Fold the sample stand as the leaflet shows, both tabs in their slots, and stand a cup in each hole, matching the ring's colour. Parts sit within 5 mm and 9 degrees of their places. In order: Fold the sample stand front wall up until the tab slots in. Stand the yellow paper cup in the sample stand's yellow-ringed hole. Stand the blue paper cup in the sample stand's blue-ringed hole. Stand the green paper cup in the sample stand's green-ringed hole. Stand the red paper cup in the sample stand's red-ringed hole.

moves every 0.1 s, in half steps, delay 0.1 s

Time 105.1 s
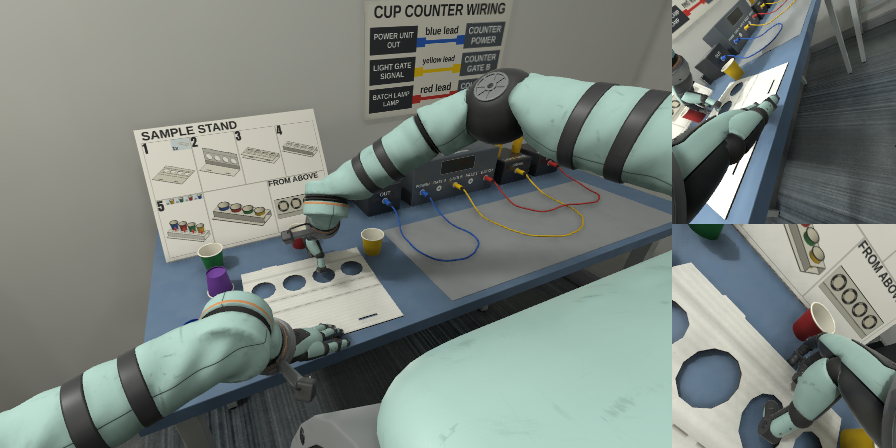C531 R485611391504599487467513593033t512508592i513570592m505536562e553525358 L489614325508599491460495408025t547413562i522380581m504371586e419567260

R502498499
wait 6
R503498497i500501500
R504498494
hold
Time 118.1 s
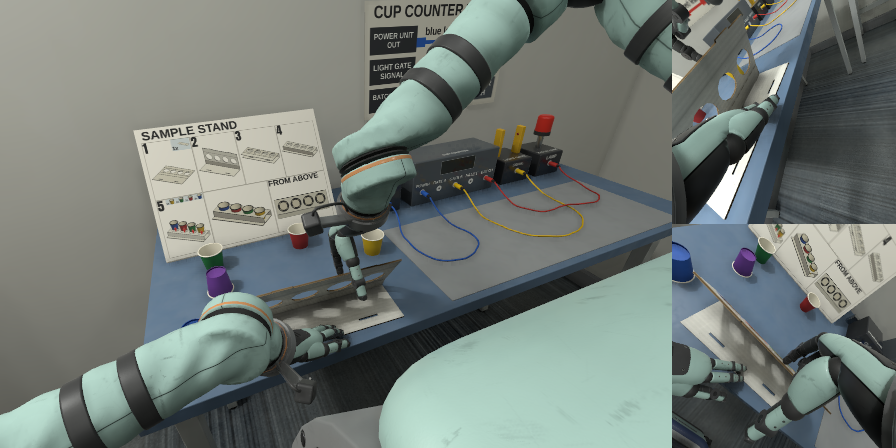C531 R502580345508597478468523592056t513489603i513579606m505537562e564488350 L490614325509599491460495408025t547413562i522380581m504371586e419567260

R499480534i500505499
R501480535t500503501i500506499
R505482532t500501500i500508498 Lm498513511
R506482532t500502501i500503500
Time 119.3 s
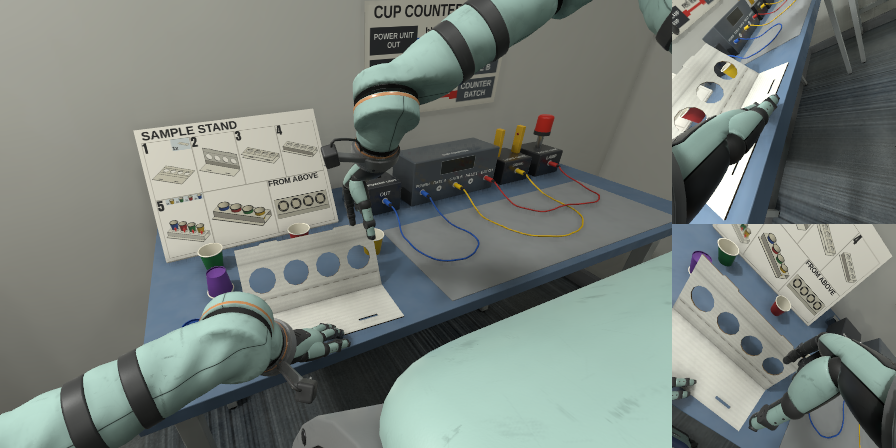C531 R509569364508597477472524593048t513498605i513580606m505537562e577485353 L490614325509599491460495408025t547413562i522380581m503371585e419567260

R531482517497506499500t500501498i500498496m499500500 Lm498514513
R531482517498506501500t500502499i499499500m500500501
R530484519500508500500t500506500i500495500m500500499
R529486518499506498500t500499498i500498494m500500501 Lm498515514
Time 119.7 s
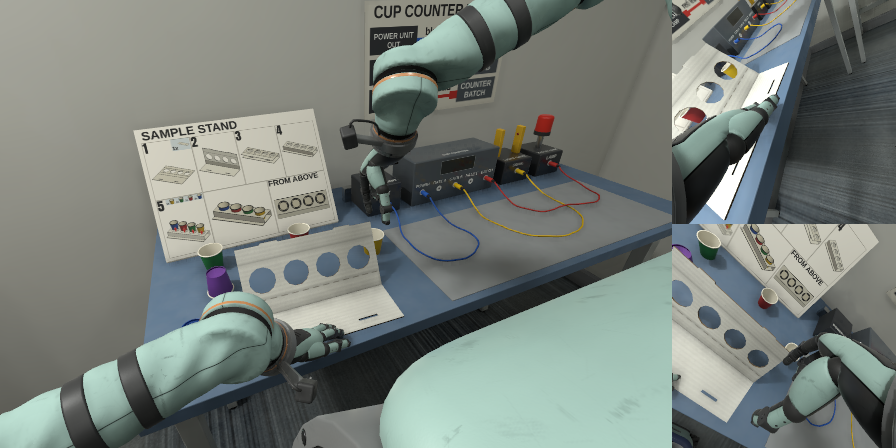C531 R516565368506597475477526594044t513501604i513578605m505536562e585483354 L490614325509599491460495408025t547413562i522380581m503371585e419567260

R523488513497504499500t500501493i500499493e516494497
R516490509497504499500m500500501 Lm498514513
R508494506t500502499i500499500m500500499
Rt500508500i500491499m500500497 L499508498m499514513
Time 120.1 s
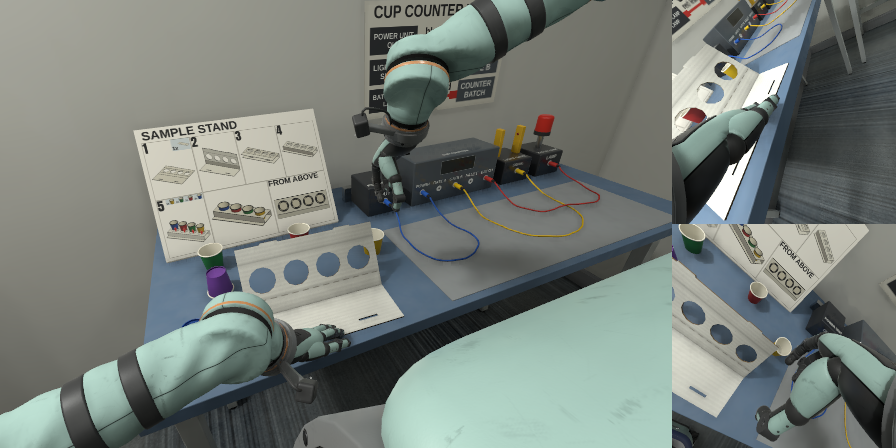C531 R520563371506596473480527594040t513504599i513575599m505536563e589482353 L490614325509599491460495408024t547413562i522380581m503371586e419567260

Rt500499499i500501499m501500500
Rm500500501
hold
Rt500497501i500504502 L501508496
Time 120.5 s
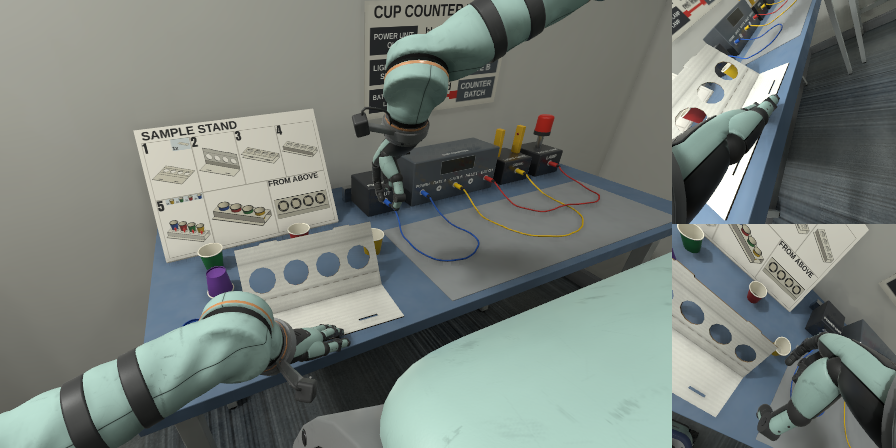C531 R520563371506596473480527594039t513504598i513575598m505536562e589482353 L490614325509599491460495408024t547413562i522380581m504372586e419567260

Rt500494504i499507505 Lm498513512
Rt500490505i500510505
Rt500489504i500507504
Rt502493502i501506501 Lm499513512
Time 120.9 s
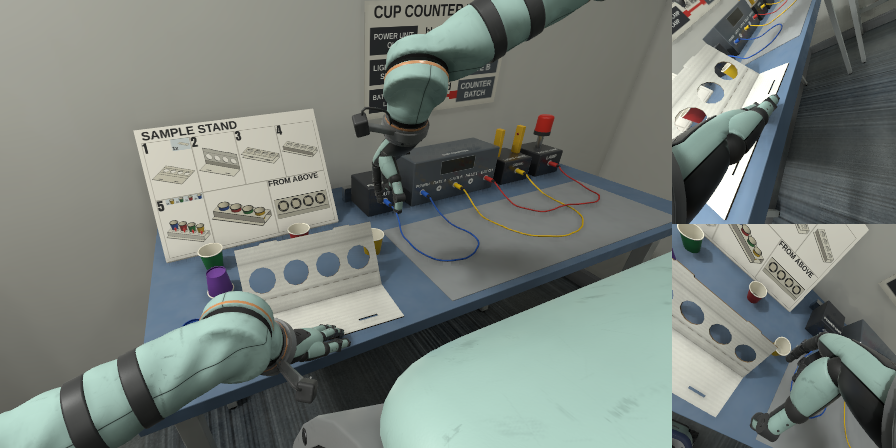C531 R520563371506596473480527594053t513495603i512585603m505536562e589482353 L490614325509599491460495408024t547413562i522380581m503371586e419567260

Rt500497500
Rt499499500
hold
R503498501500502500500t500501500i500498500 Lm499513511
R505498503496508501500i500498501
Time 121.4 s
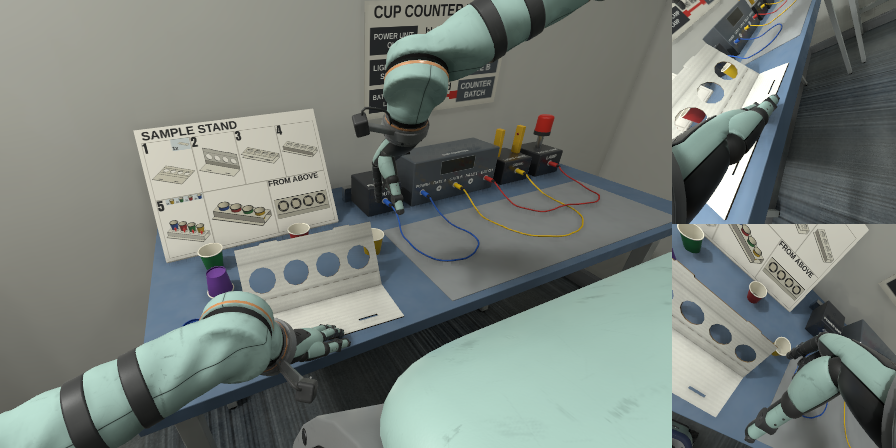C531 R520563371506596473480527594061t513490603i513589604m505536562e589482353 L490614325508599491460495408024t547413562i522380581m503371586e419567260

R509498501492514503500t500504501i500498501 L499506498
R512500504489522504500t500503501i500495502
R515502508484526503500t500506502i500490502m500500499 Lm499513512
R515502508484528503500t500501500i500499500m500500501 L501504497m499512511
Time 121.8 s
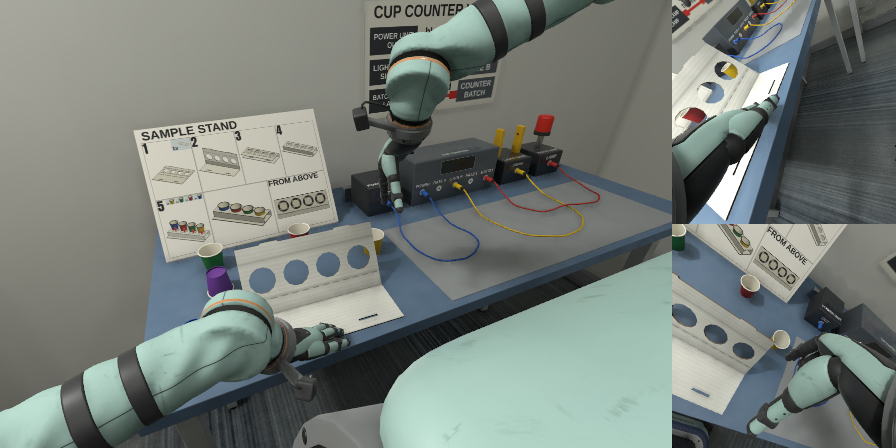C531 R522564372500594466492534594055t513493604i513584605m505536562e591483354 L490613325508599491460495409024t547413562i522380581m504372586e418567260

R515502508484530503500t500504500i500498499m500500501
R515502508484530503500i500498499 Lm499512511
R515502506482530504500t500504500i500495500 L501504496
R515502506482530504500t500504500i500496500
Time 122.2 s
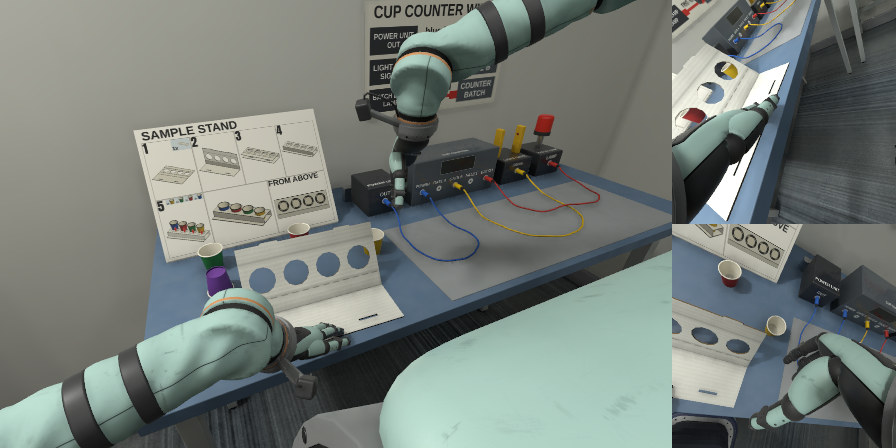C531 R524564374489589456512545588047t513498605i513579605m505536563e594486356 L490613325508599490460494409024t547413562i522380581m504372587e419567261

R515504508484530501500t500504500 L501504496
R513504508483530499500t500502500i500497500m500500499 L501502496m499511510
R513504506481528500500t500507500i500491500m500500498
R512504504481528500500t500501500i499500500m500500499 L501502496m499510509
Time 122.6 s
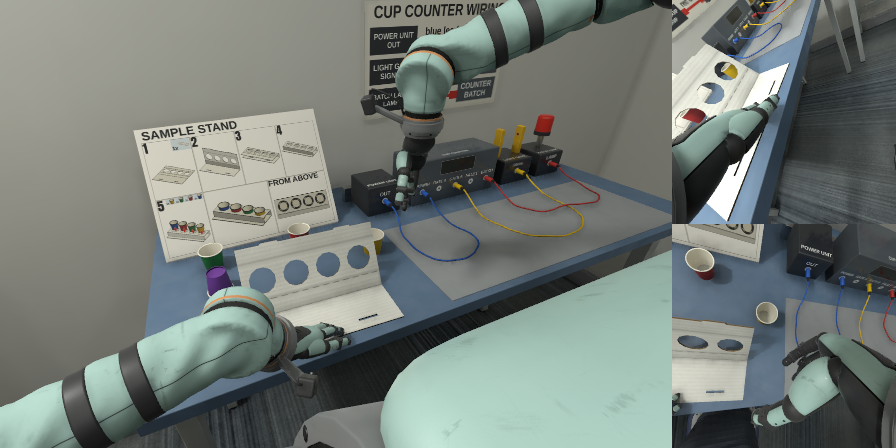C531 R527566375476582448531557576041t513502605i513575605m505537562e597489358 L490613325508599490460494409024t547413562i522380581m503373588e418567261

R512502504483530499500
R513504506483530499500m500500501 L501502496m499509509
R512506504481528500500i500502500 L501500496m499509508
R509506503480528498500 Lm500508507
